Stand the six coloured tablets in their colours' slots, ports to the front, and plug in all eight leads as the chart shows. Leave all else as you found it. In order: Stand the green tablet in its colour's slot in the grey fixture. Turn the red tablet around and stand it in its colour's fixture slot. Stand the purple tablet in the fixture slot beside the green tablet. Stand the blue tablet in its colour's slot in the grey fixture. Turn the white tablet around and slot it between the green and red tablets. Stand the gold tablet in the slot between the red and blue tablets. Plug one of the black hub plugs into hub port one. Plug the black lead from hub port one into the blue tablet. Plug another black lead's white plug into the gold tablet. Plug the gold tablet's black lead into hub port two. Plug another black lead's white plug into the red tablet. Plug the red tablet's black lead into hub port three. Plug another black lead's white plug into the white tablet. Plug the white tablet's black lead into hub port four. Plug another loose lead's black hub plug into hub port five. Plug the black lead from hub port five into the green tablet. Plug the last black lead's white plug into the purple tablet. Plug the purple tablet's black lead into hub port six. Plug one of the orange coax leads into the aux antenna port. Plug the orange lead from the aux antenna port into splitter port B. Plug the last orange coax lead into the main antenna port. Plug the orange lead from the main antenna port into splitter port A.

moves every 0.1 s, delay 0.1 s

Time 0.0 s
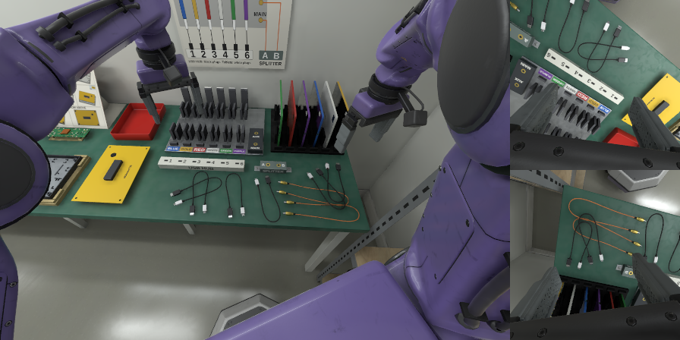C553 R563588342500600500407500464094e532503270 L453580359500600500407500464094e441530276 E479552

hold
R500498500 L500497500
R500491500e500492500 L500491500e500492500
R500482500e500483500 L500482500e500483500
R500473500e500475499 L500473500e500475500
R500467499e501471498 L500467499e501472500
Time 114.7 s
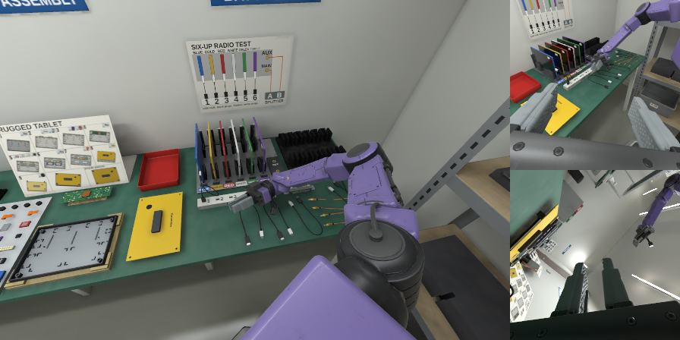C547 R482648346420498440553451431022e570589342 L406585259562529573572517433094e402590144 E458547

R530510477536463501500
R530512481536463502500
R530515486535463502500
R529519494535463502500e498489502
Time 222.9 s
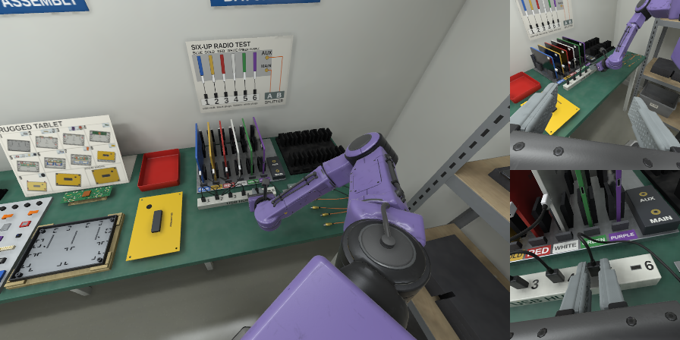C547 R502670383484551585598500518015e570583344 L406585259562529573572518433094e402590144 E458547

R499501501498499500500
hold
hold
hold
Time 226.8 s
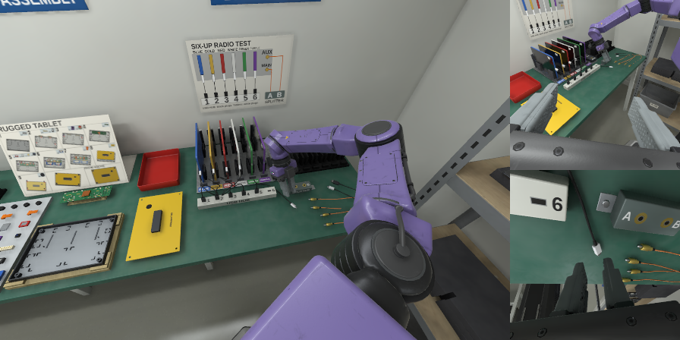C547 R536665375529587461582498557023e572574343 L406584259562529573572517433094e402590143 E458547

R506508501492498497500
hold
hold
hold
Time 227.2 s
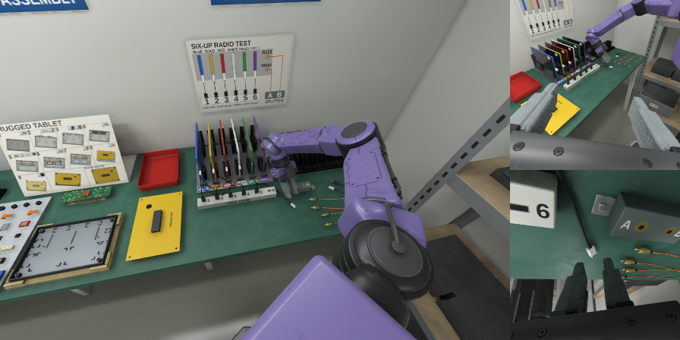C547 R538667375534581453581501559023e563577346 L406584259562529573572517433094e402590144 E458547

hold
R502503499498499503503
R504505498495499508497
R506509497490498513497
R507511496487497517500
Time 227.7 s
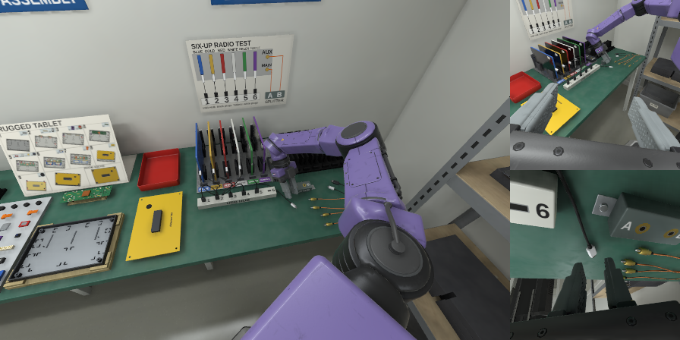C547 R539668375532581452580504559025e564577346 L406584259562529573572517433094e402590144 E458547

R507513495486497518497
R507514494488497517500
R507515491491498513500
R505516488
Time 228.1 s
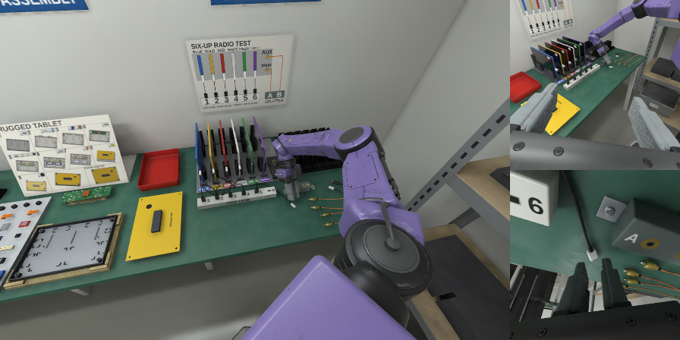C547 R541672374520579441576526560020e563580346 L406584259562529573572517433094e402590144 E458547

R504514489
R502511491499500502497
R501507494500500501496
hold
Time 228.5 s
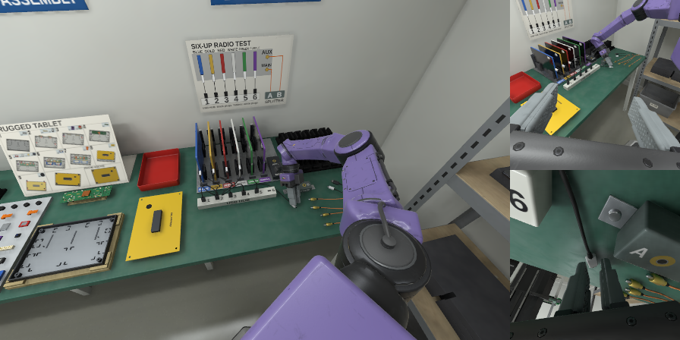C547 R542676371515577438573534559017e564583345 L406584259562529573572517433094e402590144 E458547

R501502499500500500497
hold
R501501499500500500497
hold
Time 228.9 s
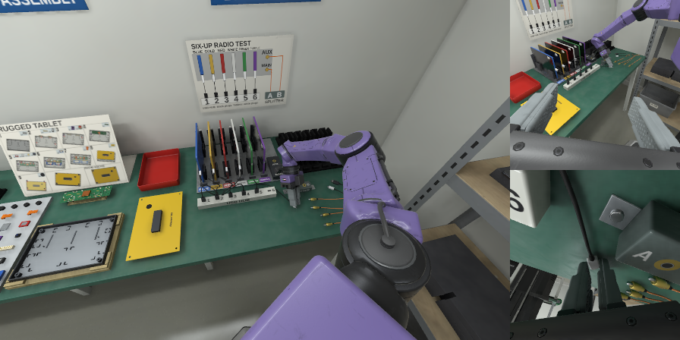C547 R542677370514577438573534559012e565583345 L406584259562529573572517433094e402590144 E458547

hold
R500501499
R500501499500500499494
R500501499500500499494
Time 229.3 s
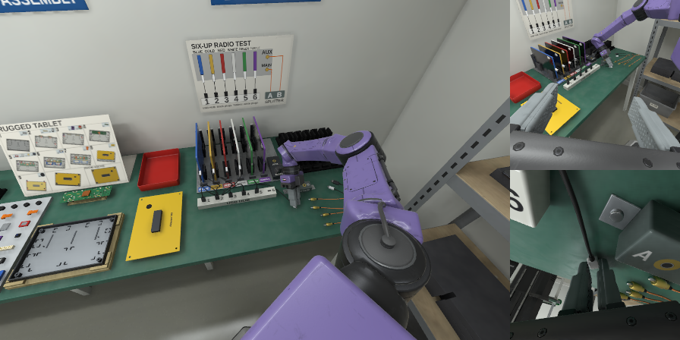C547 R542677370514577438573534559012e565583345 L406584259562529573572517433094e402590144 E458547

R500501500499500500494
hold
hold
R500501500500500500500
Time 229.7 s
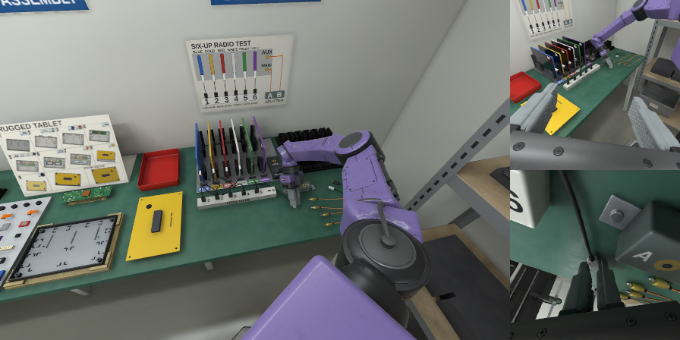C547 R542677370515577438573534559011e564583345 L406584259562529573572517433094e402590144 E458547

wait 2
R501493500
R501485500501499500500
R499472502505497502500
R496463504509493504500
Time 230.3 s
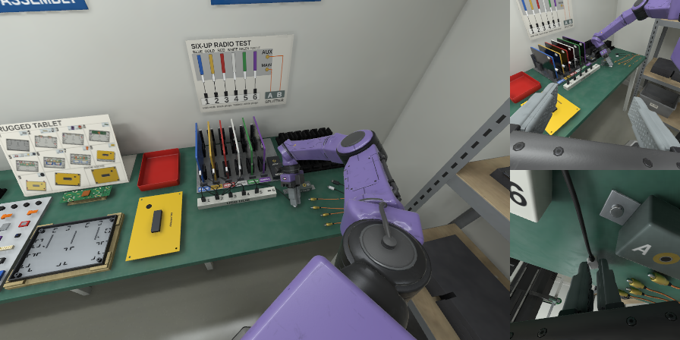C547 R543675370515577438573534560011e565582345 L406584259562529573572517432094e402590143 E458547

R493458508516488508500
R490458511522483511500
R488460513526480513500
R487463514529478514500
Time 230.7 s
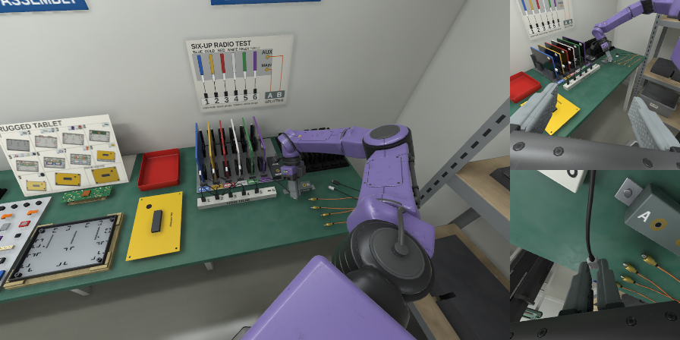C547 R541663373515588454562528574011e577575341 L406584259562529573572517432094e402590144 E458547

R486465515530478514500
R485468515530478514500
R485471515530478514500
R485474515530478514500e532509467
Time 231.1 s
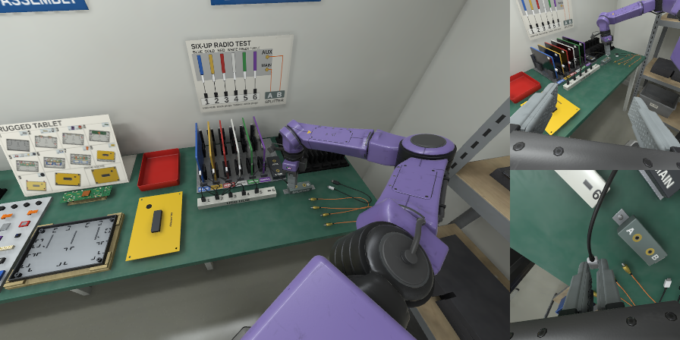C547 R536652377508599487539509592011e591574331 L406584259562529573572517432094e402590144 E458547

R485478515530477515500e530508466
R485481515530477515500
R485485515530477515500
R484487515530478515500
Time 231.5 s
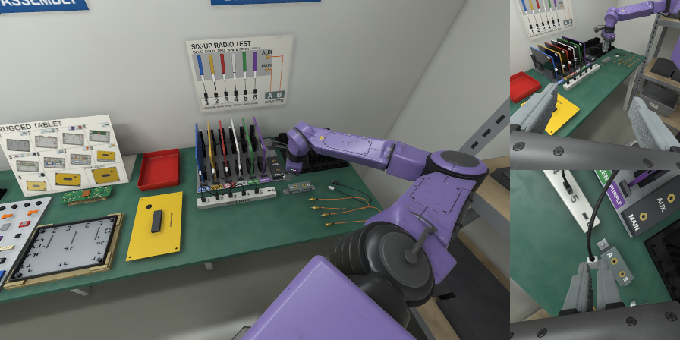C547 R532646382492598519517483597011e600577321 L406584259562529573572517432094e402590144 E458547

R483490514530478515500 L500500500
R482492513530478515500
R482493512530477515500
R483493511530477515500
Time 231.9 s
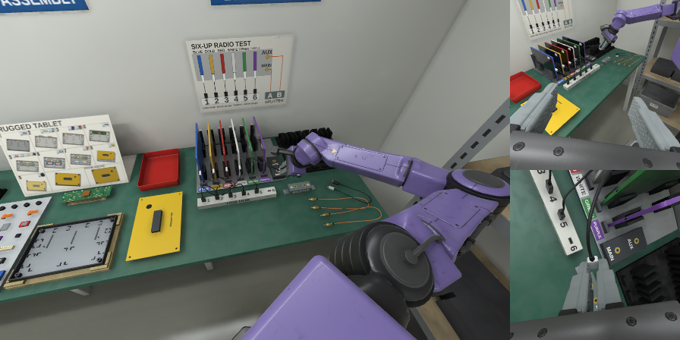C547 R527642386470585544499454589011e606580311 L406584259562529573572517432094e402590144 E458547

R483492510530477515500
R483491509530478515500
R483492508530477515500
R485492508530478515500
